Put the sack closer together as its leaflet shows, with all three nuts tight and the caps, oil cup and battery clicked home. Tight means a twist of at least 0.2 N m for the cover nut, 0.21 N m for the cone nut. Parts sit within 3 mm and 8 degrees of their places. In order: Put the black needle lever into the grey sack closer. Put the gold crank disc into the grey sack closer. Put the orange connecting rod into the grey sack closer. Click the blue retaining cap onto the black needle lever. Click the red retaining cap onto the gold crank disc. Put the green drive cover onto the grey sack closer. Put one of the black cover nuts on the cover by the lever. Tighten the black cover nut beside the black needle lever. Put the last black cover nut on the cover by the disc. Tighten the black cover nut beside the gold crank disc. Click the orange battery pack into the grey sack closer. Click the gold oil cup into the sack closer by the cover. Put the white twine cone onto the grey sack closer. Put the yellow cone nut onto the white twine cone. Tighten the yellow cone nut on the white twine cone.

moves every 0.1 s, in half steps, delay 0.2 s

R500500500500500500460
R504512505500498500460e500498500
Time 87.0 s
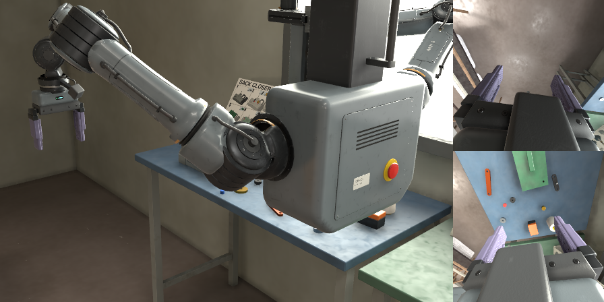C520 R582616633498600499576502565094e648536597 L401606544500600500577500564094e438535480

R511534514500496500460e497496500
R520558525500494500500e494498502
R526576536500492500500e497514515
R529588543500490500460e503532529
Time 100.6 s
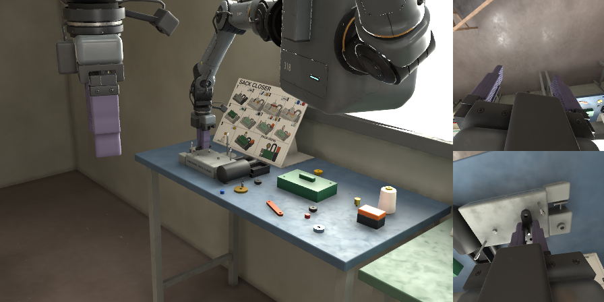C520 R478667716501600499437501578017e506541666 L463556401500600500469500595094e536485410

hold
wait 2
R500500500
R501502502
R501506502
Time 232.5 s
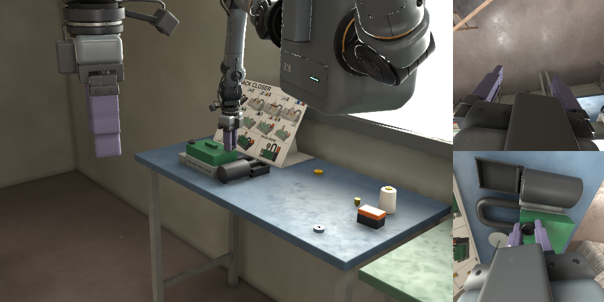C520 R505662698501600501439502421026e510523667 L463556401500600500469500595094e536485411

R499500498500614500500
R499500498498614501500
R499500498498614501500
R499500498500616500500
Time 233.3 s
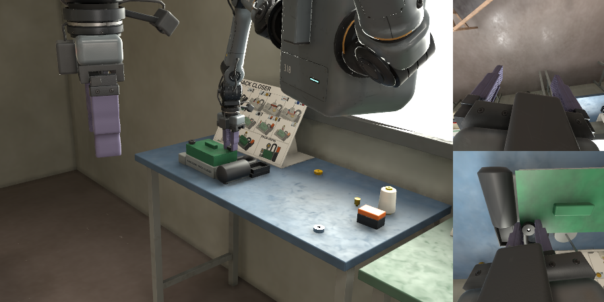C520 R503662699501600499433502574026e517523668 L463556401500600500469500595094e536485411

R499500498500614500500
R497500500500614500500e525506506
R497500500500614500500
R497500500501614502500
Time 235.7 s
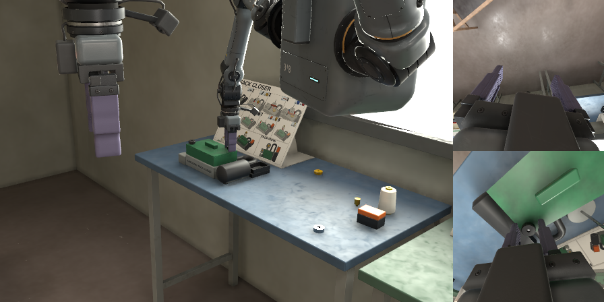C520 R503662699500600498464502593037e518523669 L463556401500600500469500595094e536485411

R500500500500386500500e493498498
R500498500500386500500
R500498500500386500500
R502500499500386500500
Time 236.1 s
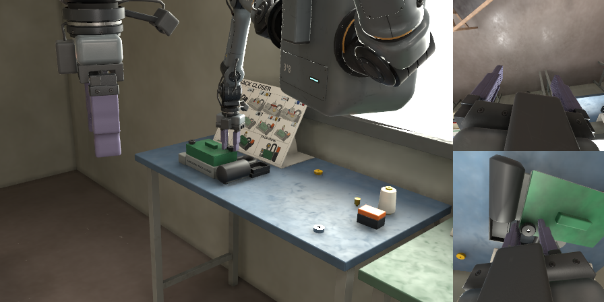C520 R503662698502600499406502533037e515523668 L463556401500600500469500595094e536485411

R500500500500386500500
R500500500500386500500
R500500500498386501500
R500500500498386501500
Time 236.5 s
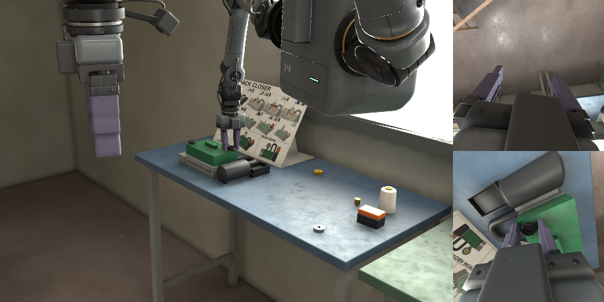C520 R505662698502600501414502449037e512523667 L463556401500600500469500595094e536485411

R500500500501386502500
R500500500501386502500
R502500499500386500500
R500500500500386500500
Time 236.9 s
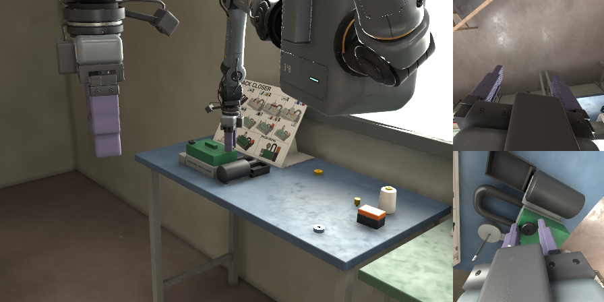C520 R506662698500600502483502401037e509523667 L463556401500600500469500595094e536485411

R500502500500384500500e496502498
R500502500500394500500
R499500498500434500500
hold
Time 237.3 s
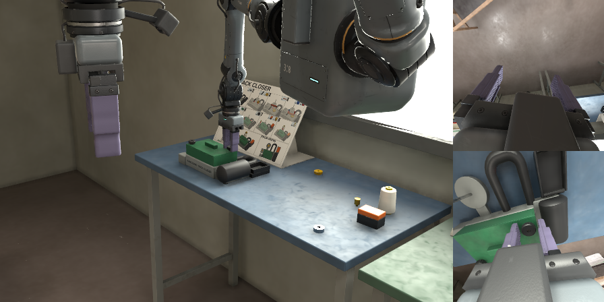C520 R506663699499600501564502423037e507523666 L463556401500600500469500595094e536485411

R500500500
hold
R500500500500500500464
hold
hold
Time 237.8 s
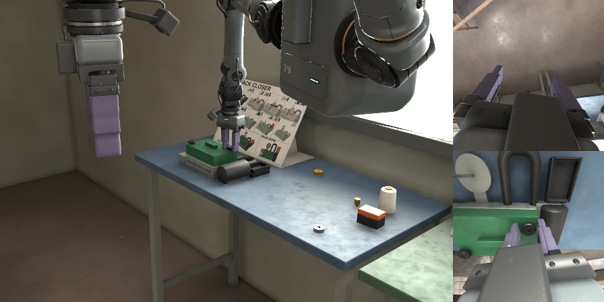C520 R506662699499600501578502437037e507523666 L463556401500600500469500595094e536485411

hold
hold
hold
R500500500500508500500
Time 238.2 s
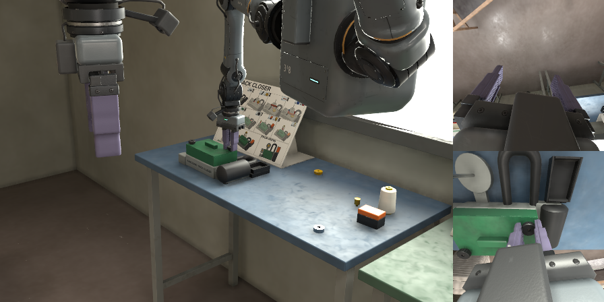C520 R506662699499600501578502437024e507523666 L463556401500600500469500595094e536485411

R500500500500546500500
R500500500500586500500
R500500500500606500500
R500500500500610500500
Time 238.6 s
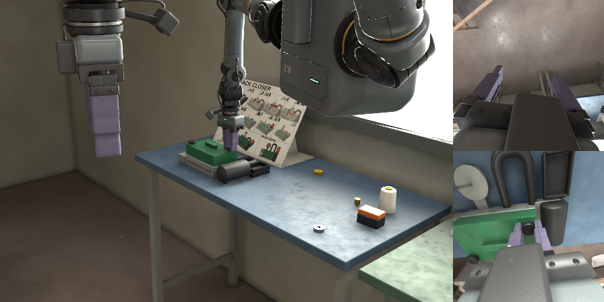C520 R506662699499600502561502420024e507523666 L463556401500600500469500595094e536485411

R500500500500610500500
R500500500500608500500
R500500500500608500500
R499500498500608500500
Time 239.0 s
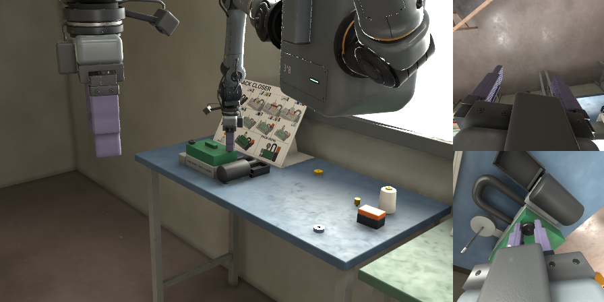C520 R505662698501600502482502402024e509523666 L463556401500600500469500595094e536485411

R500500497500608500500
R500500497500610500500
R500500497500610500500
R499500498500608500500
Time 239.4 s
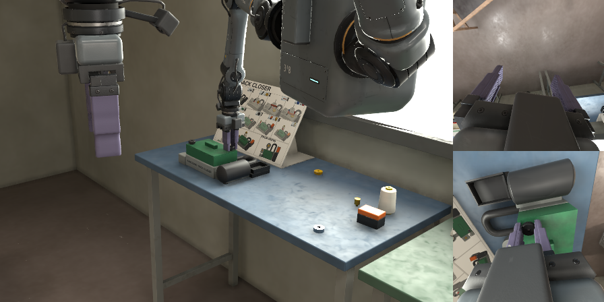C520 R505662698502600501416502446024e511523667 L463556401500600500469500595094e536485411

R499500498500608500500
R499500498500608500500e519500505
R499500498500610500500
R498500497500610500500
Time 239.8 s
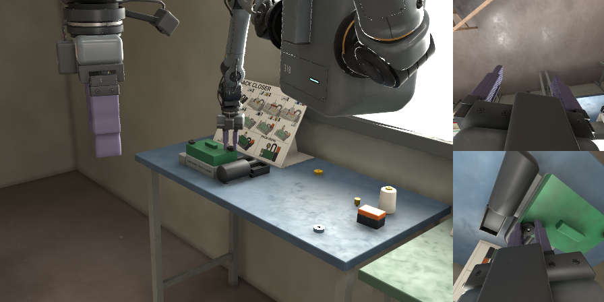C520 R504663698502600499403502526024e514523668 L463556401500600500469500595094e536485411

R497500500500608500500
R497500500500608500500
R497500500500610500500
R497500500501610502500
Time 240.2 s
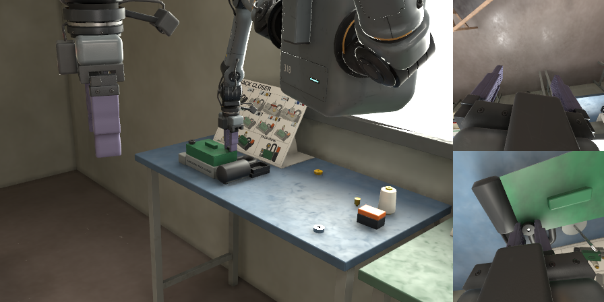C520 R503663699501600498453502588024e517523669 L463556401500600500469500595094e536485411

R497500500501610502500
R497500500500604500500
R497500500498568501500
hold
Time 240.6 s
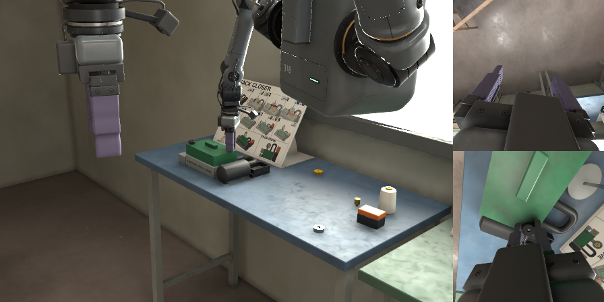C520 R504663700499600499531501595025e520524669 L463556401500600500469500595094e536485411

R502500499500508500500
hold
hold
R500500500500548500500
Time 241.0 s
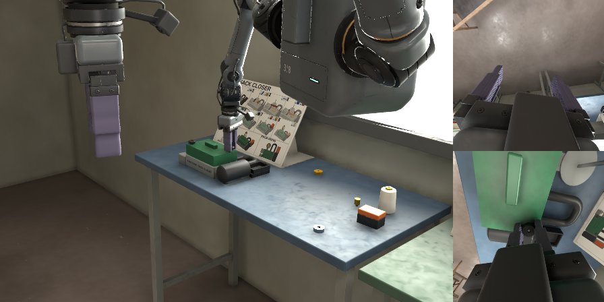C520 R503663700499600499549502587026e522524669 L463556401500600500469500595094e536485411

R500500500500584500500
R500500500500562500500
hold
R500500500500504500500
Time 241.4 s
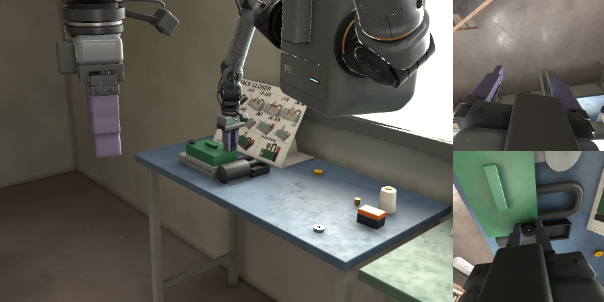C520 R504663700498600499577502564026e523525670 L463556401500600500469500595094e536485411

hold
R500500500500504500500e508500501
R500500500500526500500
R500500500500544500500
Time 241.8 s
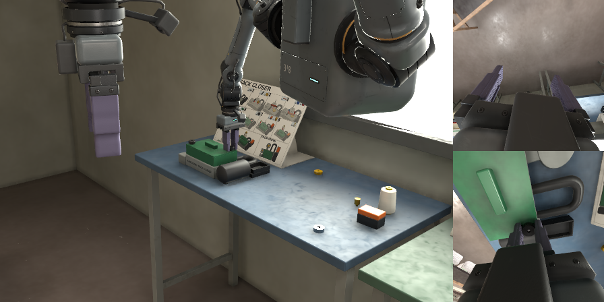C520 R504663700498600499580502560025e524525670 L463556401500600500469500595094e536485411

R500500500500532500500
hold
hold
R499500498500530500500
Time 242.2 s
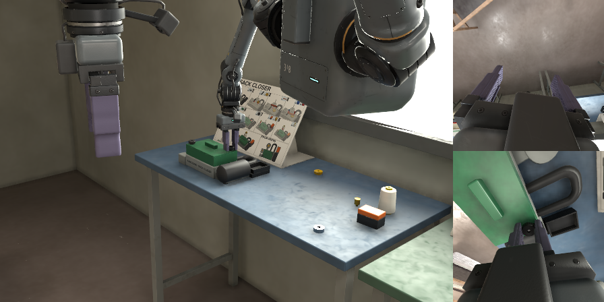C520 R504663700498600500590502543025e526525670 L463556401500600500469500595094e536485411

R499500498500550500500
R499500498500538500500
hold
R500500500498506501500
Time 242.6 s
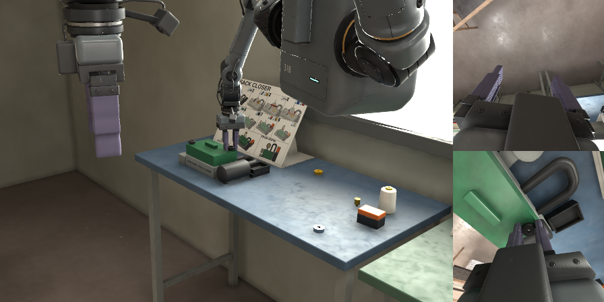C520 R505663700499600500597501523026e527526670 L463556401500600500469500595094e536485411

hold
hold
R497500500500502500536
hold
hold
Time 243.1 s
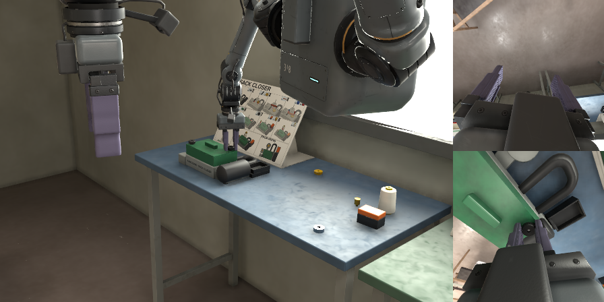C520 R505663700498600500598502520026e527526670 L463556401500600500469500595094e536485411

hold
hold
R503500500
hold
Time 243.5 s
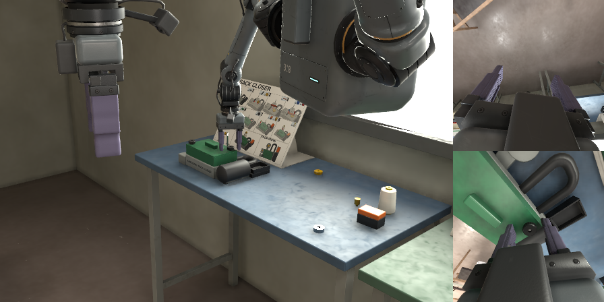C520 R504663700498600500598502519061e527526670 L463556401500600500469500595094e536485411

hold
hold
R502478499
R506460495
R522460483500498500500
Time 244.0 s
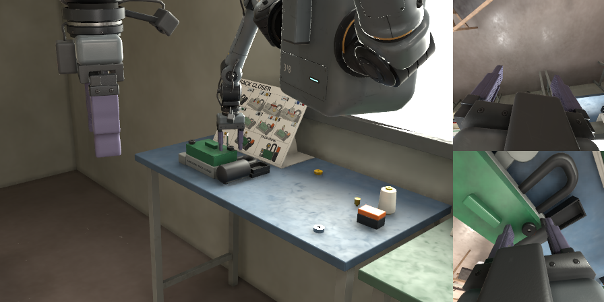C520 R505663700498600500598502519062e527526670 L463556401500600500469500595094e536485411

R537472463500496500500
R557488444500492500500
R572502433500490500500
R579510429500488500500
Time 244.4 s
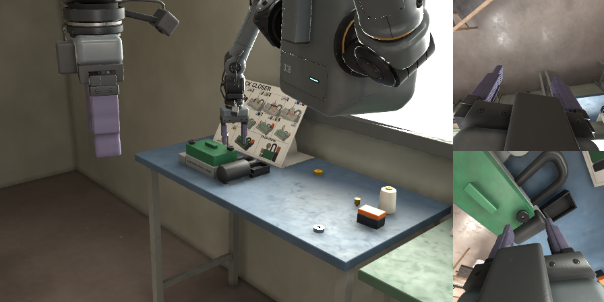C520 R509655696498600500598502521062e534518669 L463556401500600500469500595094e536485411

R579512429500488500500
R579512429500488500500e527492496
R576512429500488500500
R575514427498488501500
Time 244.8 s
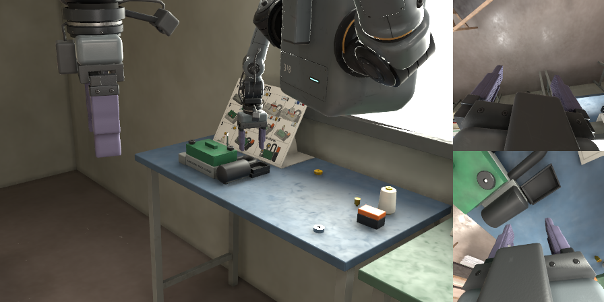C520 R525656681498600500596501529062e540513668 L463556401500600500469500595094e536485411

R571516428498488501500
R554512446500490500500
R533506471502492499500e461510506
R524504478500494500500e401520510
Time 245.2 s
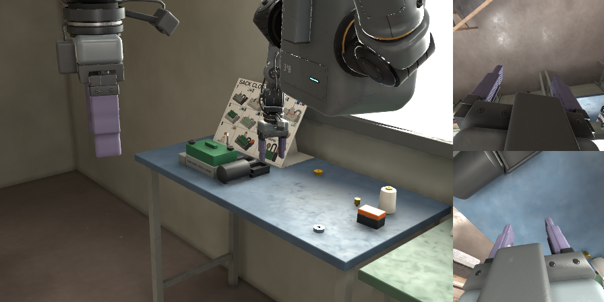C520 R541659665498600500593502538062e545514667 L463556401500600500469500595094e536485411

R524504476497496500500e401530508
R527506473499496498500e428534503
R533506471500494500500e434548501
R551508452500490500500e420584500
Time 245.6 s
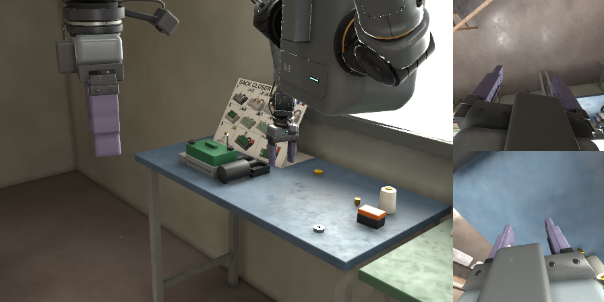C520 R548660658498600500591502542062e530518669 L462556401500600500469500595094e536485411

R568510435500488500500
R576510429500486500500
R577510430500486500500e488638482
R576512429501486502500e523628481
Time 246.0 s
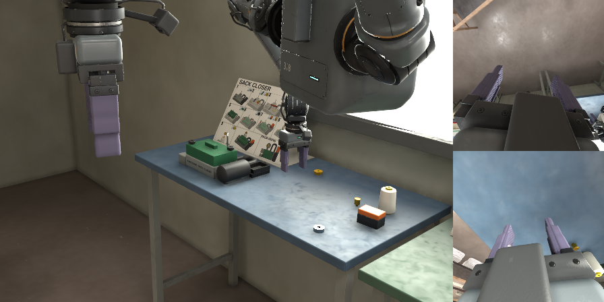C520 R558662648499600499588501548062e514536669 L463556401500600500469500595094e536485411

R578512428501488502500e553614483
R580512431500488500500e573594482
R579512432500486500500e585578481
R577510430500486500500e598562478
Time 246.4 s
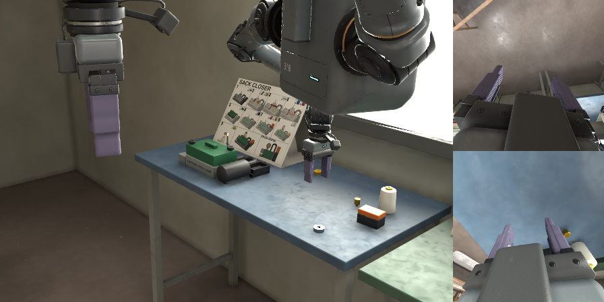C520 R575664632499600499582502557062e517564665 L463556401500600500469500595094e536485411

R578512428500488500500e607548476
R577512430500490500500e612534474
R574510433500490500500e608520472
R563510442500490500500e597510471
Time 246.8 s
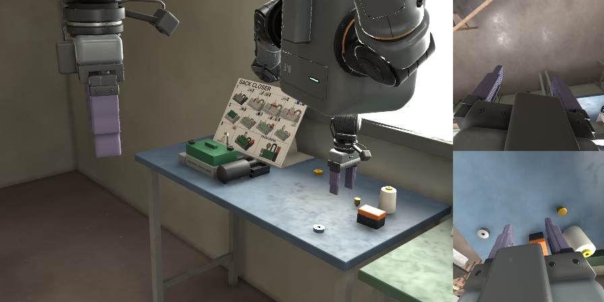C520 R592667616499600499576502565062e538578660 L463556401500600500469500595094e536485411

R551510449500492500500e582502475
R539508459500494500500e565498479
R529506472e546494484
R513504487
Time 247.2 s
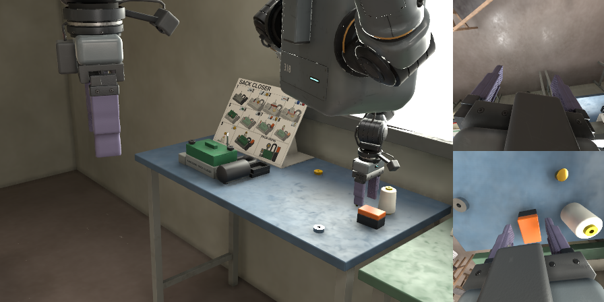C520 R606670603499600499571502570062e559581654 L463556401500600500469500595094e536485411

hold
hold
hold
R498518501
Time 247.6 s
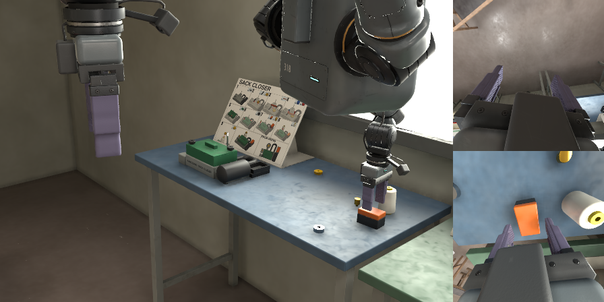C520 R609670599499600499570501571062e565580651 L463556401500600500469500595094e536485411

R496538501500502500500
R496544501
R497536500
R500520500
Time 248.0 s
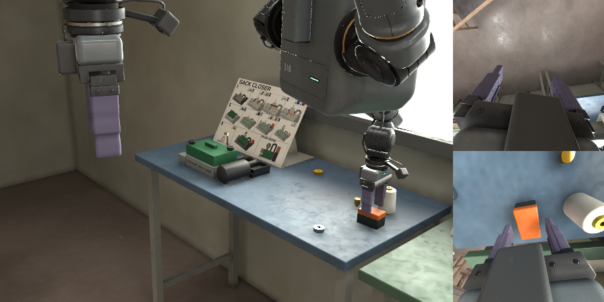C520 R609675599498600499571502571062e565581651 L463556401500600500469500595094e536485411

hold
hold
hold
R498500501500500500460
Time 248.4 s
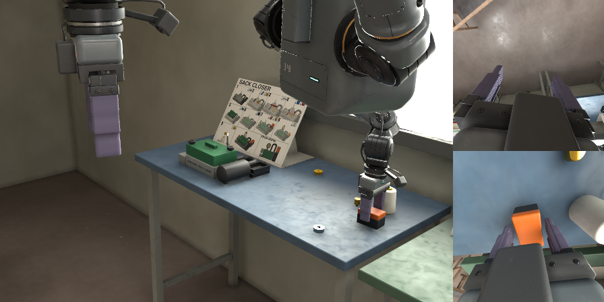C520 R609679599499600499571501570062e565583650 L463556401500600500469500595094e536485411

R500500500500500500460
R500500500500500500460
hold
R500500500500500500460
R500500500500500500460
R500500500500500500490
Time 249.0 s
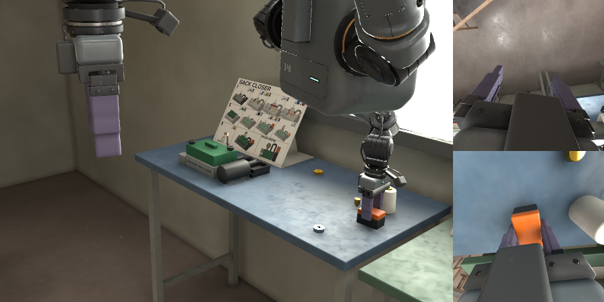C520 R609679599499600499571501570044e564583650 L463556401500600500469500595094e536485411

R500500500500500500490
R500488500500500500490
R500466500
R501448502
R504438502
R504448502e503486507
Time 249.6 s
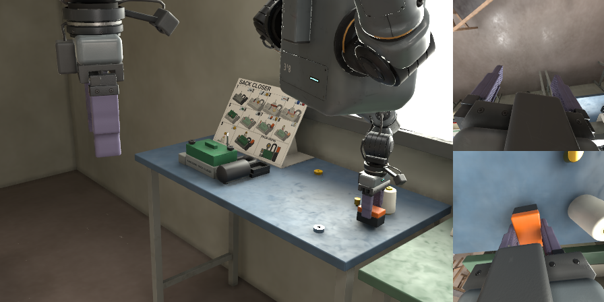C520 R608676599499600499571501570044e565582651 L463556401500600500469500595094e536485411

hold
R497496500
hold
hold
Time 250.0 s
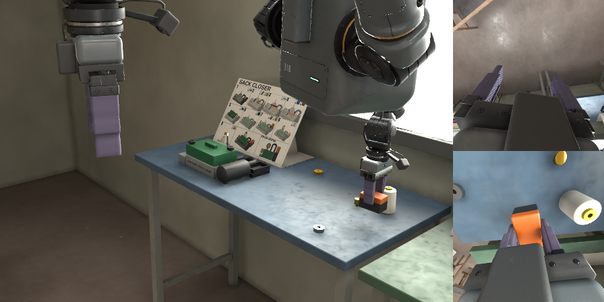C520 R609667599499600499571501570044e565578653 L463556401500600500469500595094e536485411

R488498517500496500500
R472498535500488500500
R452500559500480500500
R439502572500474500500
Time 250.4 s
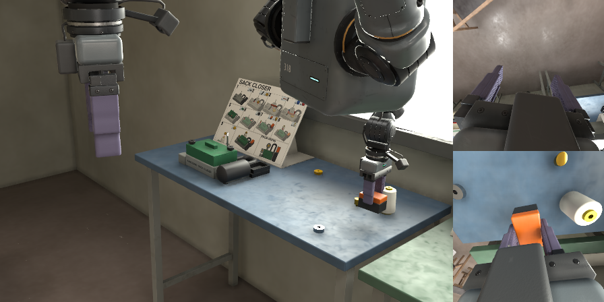C520 R608667600499600499570501571044e564578653 L463556401500600500469500595094e536485411

R434502578500470500500
R434500578500466500500
R434500581500464500500
R433498582500464500500
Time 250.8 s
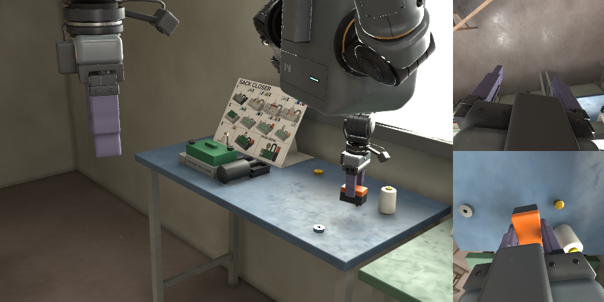C520 R596667615499600499556501583044e548571662 L463556401500600500469500595094e536485411

R428498583500462500500
R427498584500460500500
R427498584500460500500
R430496582500460500500
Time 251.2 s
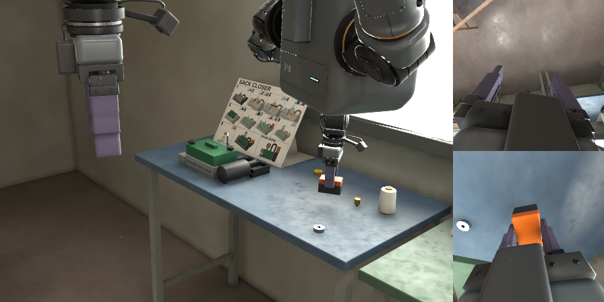C520 R581667633499600499530501595044e530559668 L463556401500600500469500595094e536485411

R431498581500458500500
R431500581500460500500
R430500582500460500500
R428500583500460500500
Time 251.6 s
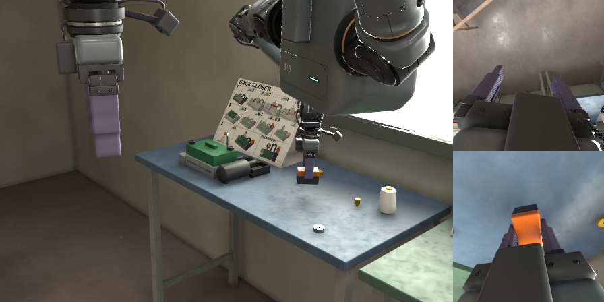C520 R565667651499600498499502600044e516546669 L463556401500600500469500595094e536485411

R431500583500462500500
R434500584500464500500
R434500584500464500500
R433500582502466499500
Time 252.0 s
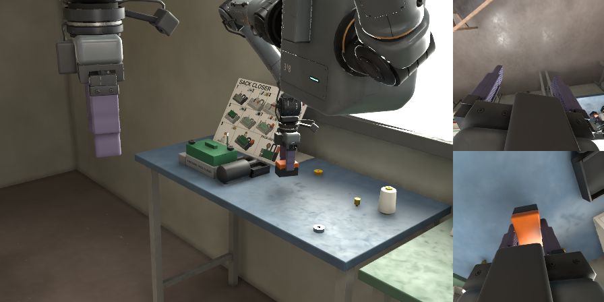C520 R550667669500600498469502595044e508537667 L463556401500600500469500595094e536485411

R434498578503470500500
R442496572501476502500
R453498560500480500500
R464500544500486500500
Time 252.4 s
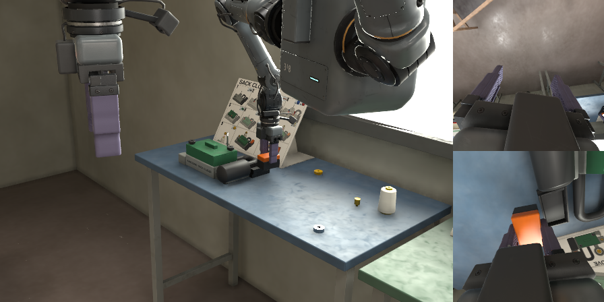C520 R536668687501600498446502584044e505533666 L463556401500600500469500595094e536485411

R480506523501492502500
R493512508
R500510500500500500500
R500504500
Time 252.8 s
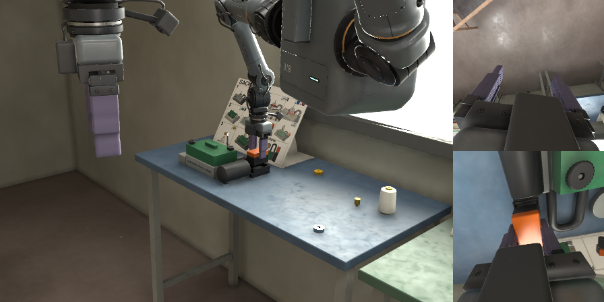C520 R528668696501600498437502578044e506533666 L463556401500600500469500595094e536485411

hold
hold
R501500502
R501502502
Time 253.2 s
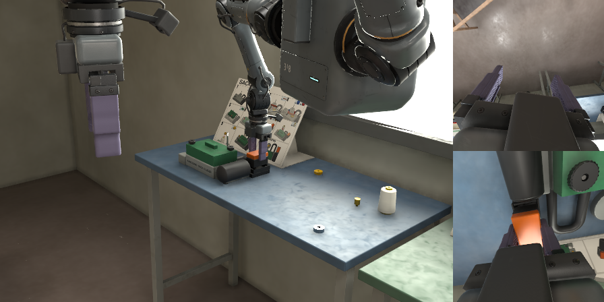C520 R528670696501600498437502578044e506535667 L463556401500600500469500595094e536485411

R501504502
R500508500
R502510499
R502512499
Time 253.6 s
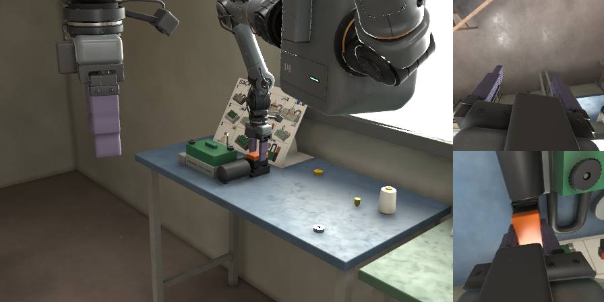C520 R528671697501600498437502578044e507535667 L463556401500600500469500595094e536485411

R500514500
R500514500
R500512500
R500512500
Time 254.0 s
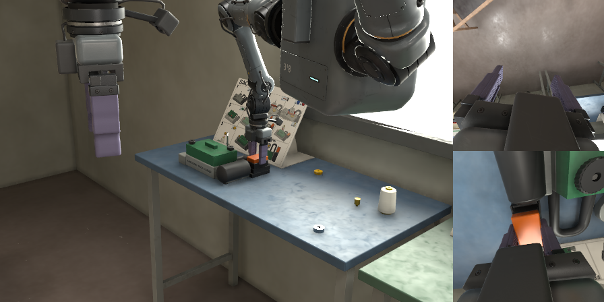C520 R528674696501600498437502578044e508538667 L463556401500600500469500595094e536485411

R502510499
R502512499
hold
hold
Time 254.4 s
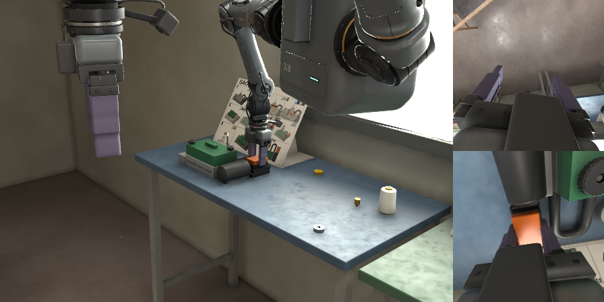C520 R528675696500600499437501578044e508539667 L463556401500600500469500595094e536485411

R502506499
R502502499
hold
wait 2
R502502499500500500515
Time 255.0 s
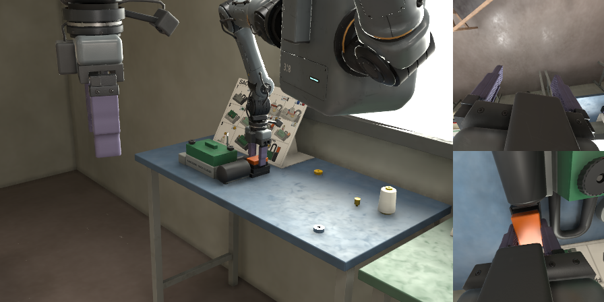C520 R528675696500600499437501578044e508539667 L463556401500600500469500595094e536485411

R502502499500500500510
hold
hold
R502502499
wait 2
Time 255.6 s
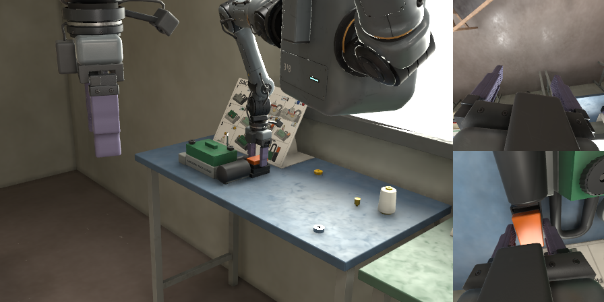C520 R528675696501600498437502578054e508539667 L463556401500600500469500595094e536485411

hold
R500478500
R502456499
R514450489500502500500
R532458472498506501500
